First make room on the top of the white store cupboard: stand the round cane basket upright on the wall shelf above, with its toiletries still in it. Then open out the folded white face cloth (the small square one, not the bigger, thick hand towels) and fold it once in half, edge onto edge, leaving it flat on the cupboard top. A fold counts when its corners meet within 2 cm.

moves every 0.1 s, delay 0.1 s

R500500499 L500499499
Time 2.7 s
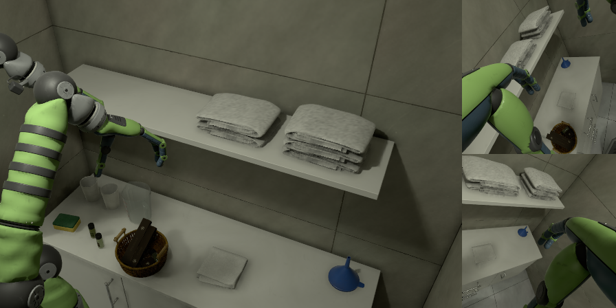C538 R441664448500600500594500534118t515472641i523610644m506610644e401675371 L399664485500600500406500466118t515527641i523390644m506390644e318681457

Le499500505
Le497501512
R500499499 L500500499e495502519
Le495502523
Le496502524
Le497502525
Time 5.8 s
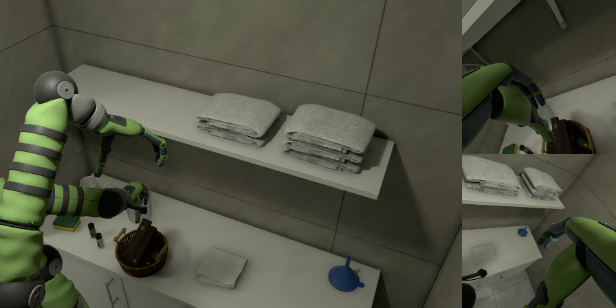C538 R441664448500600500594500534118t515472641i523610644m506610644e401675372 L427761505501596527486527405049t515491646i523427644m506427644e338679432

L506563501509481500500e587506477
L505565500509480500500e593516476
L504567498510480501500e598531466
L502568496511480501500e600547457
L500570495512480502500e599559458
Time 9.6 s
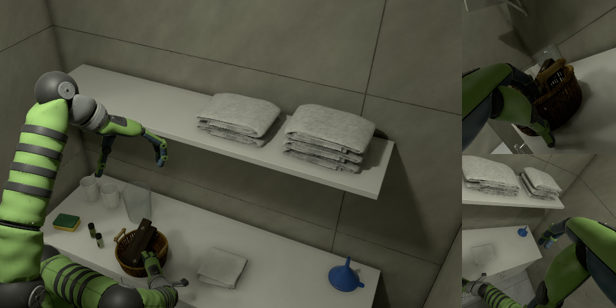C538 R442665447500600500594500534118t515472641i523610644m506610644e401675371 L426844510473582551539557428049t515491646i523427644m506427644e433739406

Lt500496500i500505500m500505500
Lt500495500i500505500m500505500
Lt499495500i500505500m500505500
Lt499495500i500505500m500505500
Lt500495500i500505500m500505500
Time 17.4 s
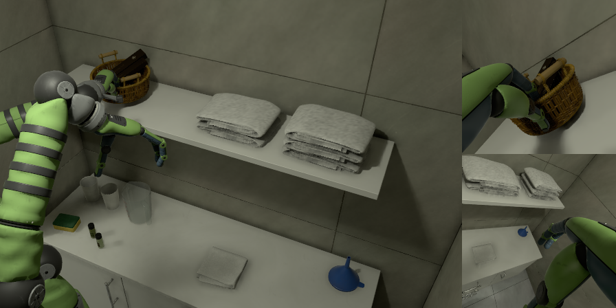C538 R441664448500600500594500534118t515472641i523610644m506610644e401675372 L405690568502582558498558418003t514468646i522451644m505450644e320680468

hold
L500498497
hold
hold
hold
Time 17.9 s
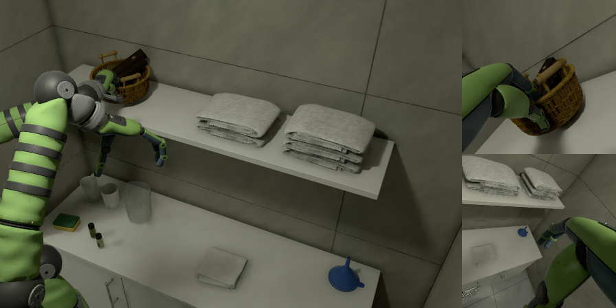C538 R441664448500600500594500534118t515472641i523610644m506610644e401675372 L405690568502582558498558418003t514468646i522451644m505450644e320680468

hold
L500500498
L500503498
L500505498
L500506498
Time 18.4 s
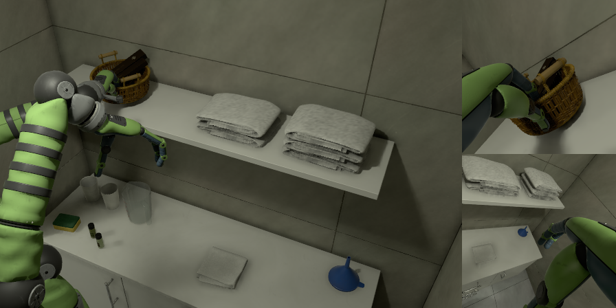C538 R441664448500600500594500534118t515472641i523610644m506610644e401675372 L405691567502582558498558418003t514468646i522451644m505450644e320680468

L500506498t505470495i498516492m500513493
L500506498
L500506498
L500506498
L500506498
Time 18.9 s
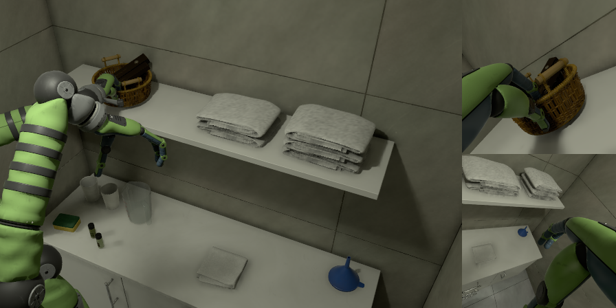C538 R441664448500600500594500534118t515472641i523610644m506610644e401675372 L405694567502582558498558418003t514468646i524451644m506450644e320681468

L500506498
L500506499
L500507499
L500507499e497501502
L500499498
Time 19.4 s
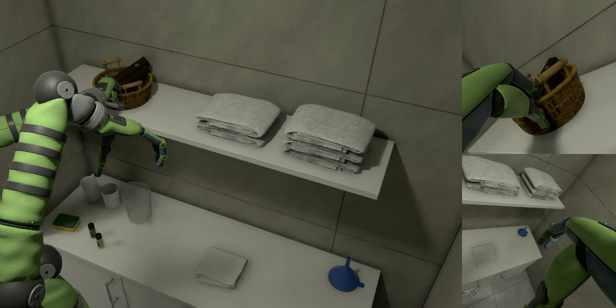C538 R441664448500600500594500534118t515472641i523610644m506610644e401675372 L405697567502582558498558418003t514468646i524451644m506450644e319681467

L500498499
hold
hold
hold
hold
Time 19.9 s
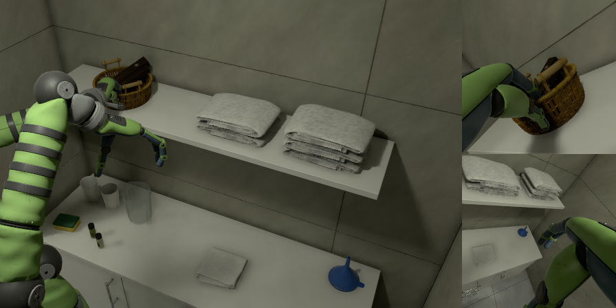C538 R441664448500600500594500534118t515472641i523610644m506610644e401675372 L405697567502582558498558418002t514467646i524451644m506449644e319681468

Lt505472497i496515493
L500499498t502487499i498507497m500506497
Lt500499500i501500500m500500501
Lt500501500i501499500m500499500
Lt500501500i500499499m500498499
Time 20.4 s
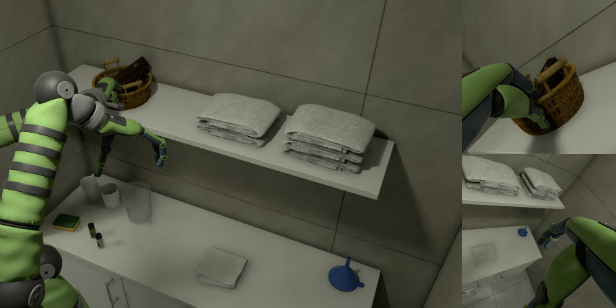C538 R441664448500600500594500534118t515472641i523610644m506610644e401675372 L405697567502582558498558418004t514469646i524450644m506449645e319681468

Lt500502500i499498499m500498499
Lt500503500i499497499m500497499
Lt501510501i500491500m500492500
Lt501514500i500489500m500490499
Lt501509500i500492500
Lm500497500
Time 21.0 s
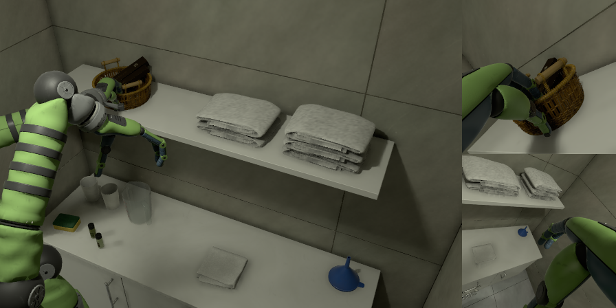C538 R441664448500600500594500534118t515472641i523610644m506610644e401675372 L405697567502581558498558419024t515479647i524440644m506439644e319681468

hold
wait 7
L500491495
L500479490
L499467485
L499461481
